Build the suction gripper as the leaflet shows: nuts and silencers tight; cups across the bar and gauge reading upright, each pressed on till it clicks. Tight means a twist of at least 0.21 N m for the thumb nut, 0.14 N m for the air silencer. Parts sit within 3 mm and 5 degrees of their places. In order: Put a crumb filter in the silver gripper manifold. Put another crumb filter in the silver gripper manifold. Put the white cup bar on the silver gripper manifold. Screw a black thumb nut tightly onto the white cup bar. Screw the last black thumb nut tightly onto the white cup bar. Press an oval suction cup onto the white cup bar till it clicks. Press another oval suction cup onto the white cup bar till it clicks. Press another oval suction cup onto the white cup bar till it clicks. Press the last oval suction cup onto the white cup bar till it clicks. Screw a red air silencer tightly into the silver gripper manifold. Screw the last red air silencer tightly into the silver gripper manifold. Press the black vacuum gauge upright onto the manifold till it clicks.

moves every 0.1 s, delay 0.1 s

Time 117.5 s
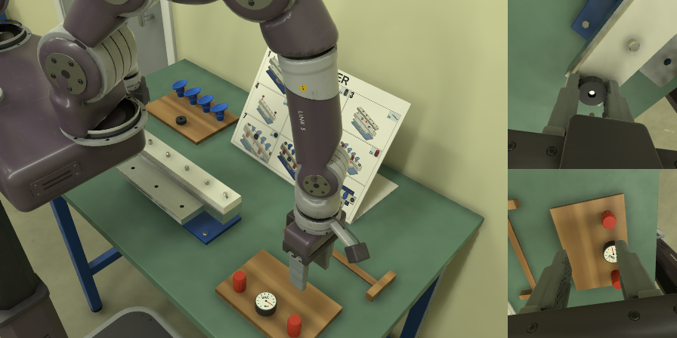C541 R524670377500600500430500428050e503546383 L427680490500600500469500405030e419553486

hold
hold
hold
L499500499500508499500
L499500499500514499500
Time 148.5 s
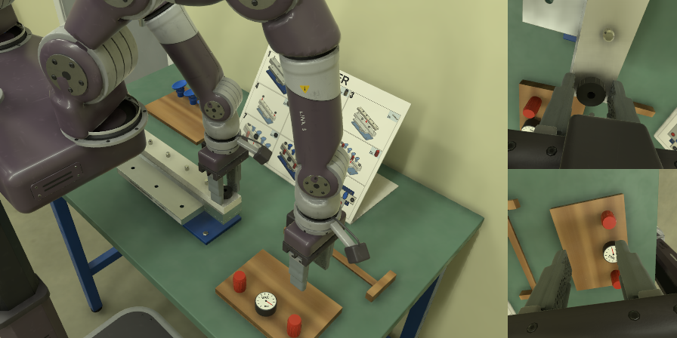C541 R524670376500600500430500428050e503546383 L485679434499600500558500582039e443568448

hold
hold
hold
L499499501500501500496
hold
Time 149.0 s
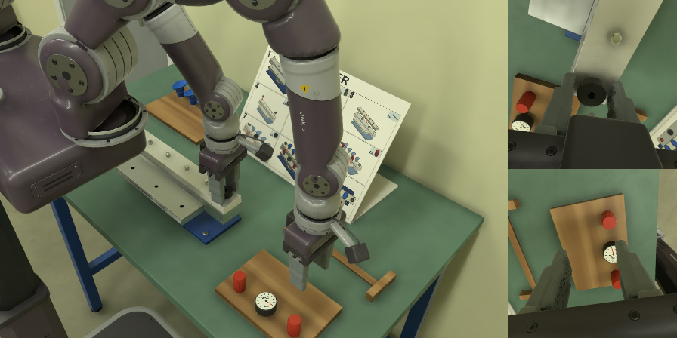C541 R524670376500600500430500428050e503546383 L485679434499600500555500583037e443567448

L499499500500500499496
hold
L499499500500500500496
hold
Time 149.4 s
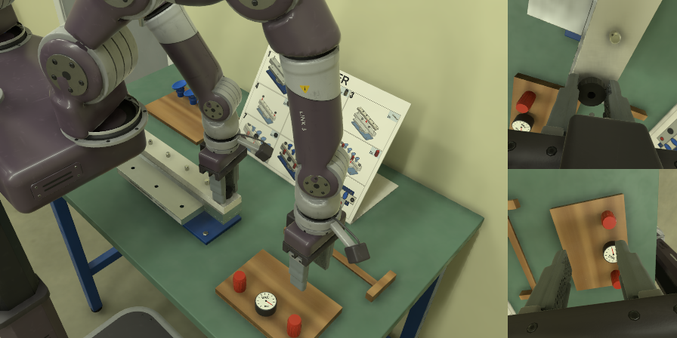C541 R524670376500600500430500428050e503546383 L485679434500600500556500583031e443567448

L499499500500500500496
hold
L499499500500500500496
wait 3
L499499500500512500500
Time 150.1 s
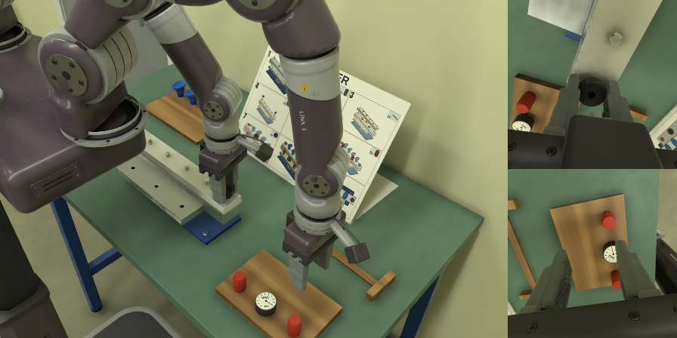C541 R524670376500600500430500428050e503546383 L485679434500600500556500583029e443567447

L499499500500526500500
L499499500500538500500
L499499500500546500500
L499499500500549500500
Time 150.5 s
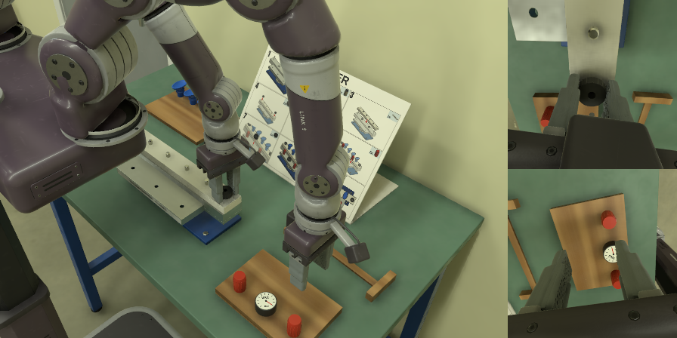C541 R524670376500600500430500428050e503546383 L485679434500600500585500552029e443567447

L499499500500550500500
L499499500500550500500
L499499500500549500500
L499499500500549500500
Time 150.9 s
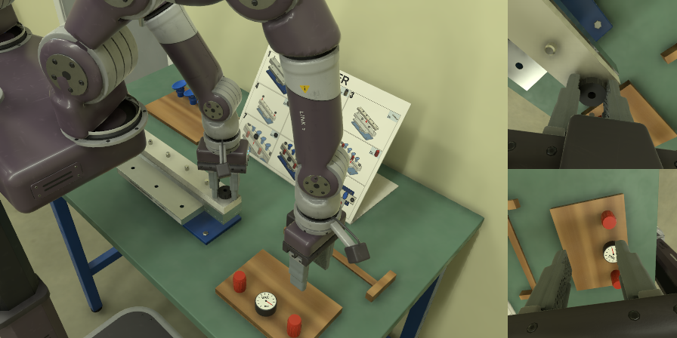C541 R524670376500600500430500428050e503546383 L485679434500600500598500480029e443567447

L499499500500550500500
L499499500500550500500
L498499500500550500500
L498499500500550500500
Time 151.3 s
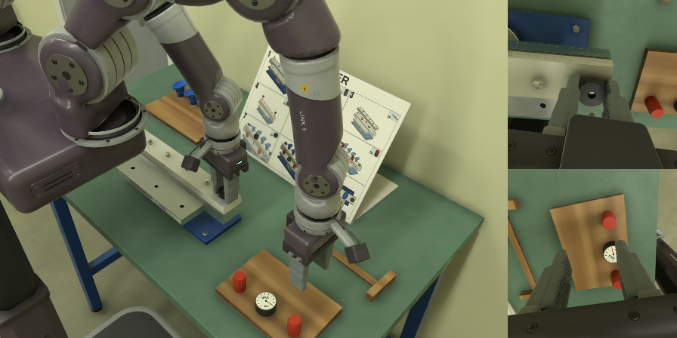C541 R524670376500600500430500428050e503546383 L485679434500600500550500413029e443567448

L498499500500550500500
L498499501500549500500
L498499501500549500500
L499499501501550500500
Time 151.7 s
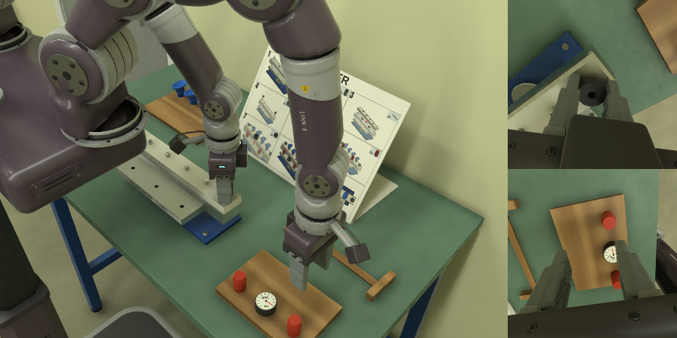C541 R524670376500600500430500428050e503546383 L485679434500600500478500402029e443567448

L499499501501550500500
L499499501500550500500
L499499501500550500500
L499499501500550500500
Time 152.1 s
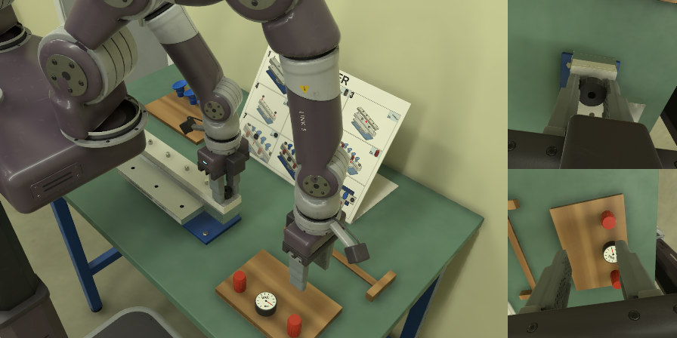C541 R524670376500600500430500428050e503546383 L485679434500600500423500437029e444567447

L499499501500550500500
L499499501500549500500
L499499501500550500500
L499499501500550500500
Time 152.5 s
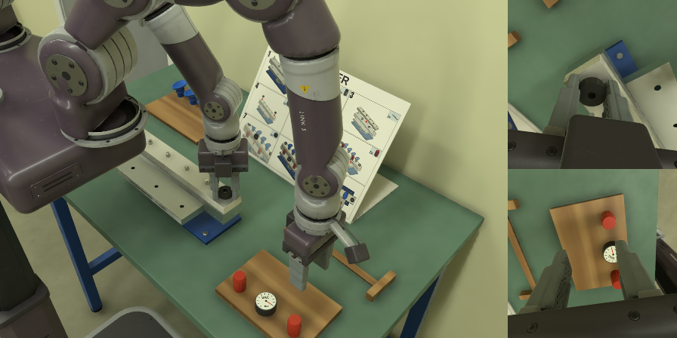C541 R524670376500600500430500428050e503546383 L485679434500600500400500506029e444567447

L499499501500550500500
L500499501500549500500
L500499501500549500500
L500499501500550499500
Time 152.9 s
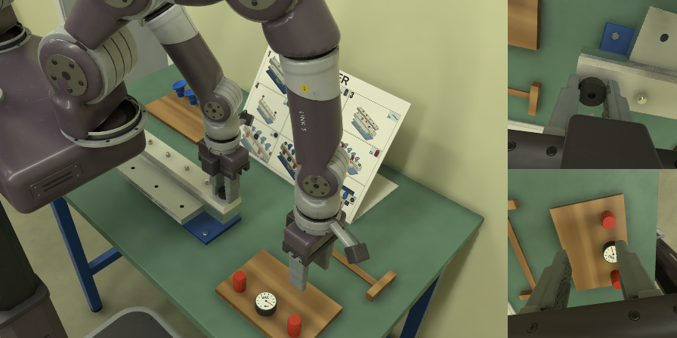C541 R524670376500600500430500428050e503546383 L485679434500600500431500572029e444567447

L500499501500549499500
L500499501500541500500
L500499501500532500500
L500499501500518499500
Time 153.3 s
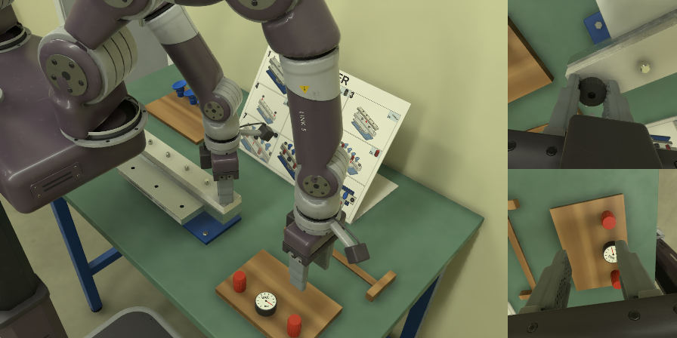C541 R524670376500600500430500428050e503546383 L485679434499600500490500600029e444567447

hold
hold
L500499500500500500514
L500499500500500500510
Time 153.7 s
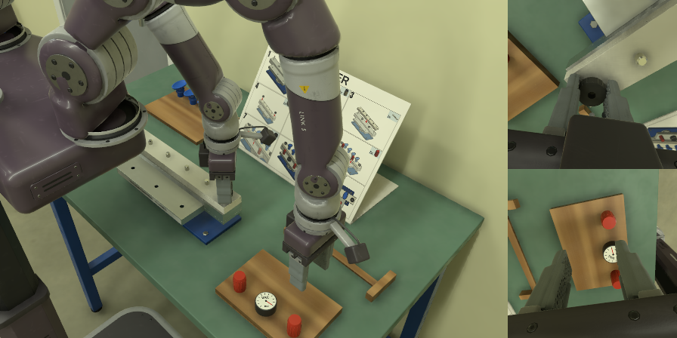C541 R524670376500600500430500428050e503546383 L485679434500600500501500600030e444567447

hold
hold
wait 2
L498499501500498500500
L498500501500487500500
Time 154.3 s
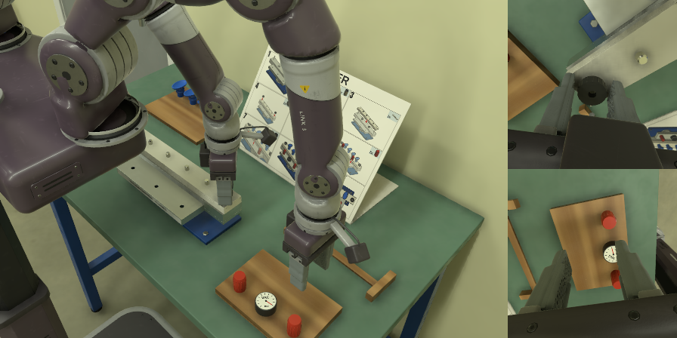C541 R524670376500600500430500428050e503546383 L485679434500600500500500600039e444567447

L499500500500473500500
L499499500500460499500
L498499500500451499500
L498499500500447500500
